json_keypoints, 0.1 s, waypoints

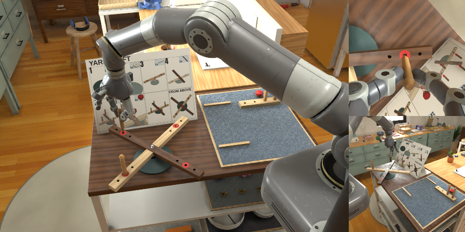R 678 398 156, 7 5 -100, 90 43 8, 9, tips 0 -16 176, 30 95 176, 0 16 178, -30 102 174. Base. Camera -243 525 885, 73 -26 -64, -37 -93 -4
{"arm": {"points": [669.3, 392.5, 275.6, 664.8, 391.8, 154.8, 691.0, 404.2, 157.3], "thumb": [0.0, -16.5, 175.7], "index": [30.3, 94.8, 176.0], "middle": [0.0, 16.0, 177.8], "ring": [-30.3, 102.4, 173.7]}, "base": [0.0, 0.0, 0.000]}

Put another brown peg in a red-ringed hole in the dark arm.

{"arm": {"points": [669.6, 392.4, 276.6, 669.5, 394.0, 156.2, 687.5, 402.5, 157.9], "thumb": [0.0, -6.3, 171.4], "index": [30.3, 94.8, 175.9], "middle": [0.0, -1.6, 170.6], "ring": [-30.3, 107.5, 170.3]}, "base": [0.7, 0.0, 0.000]}
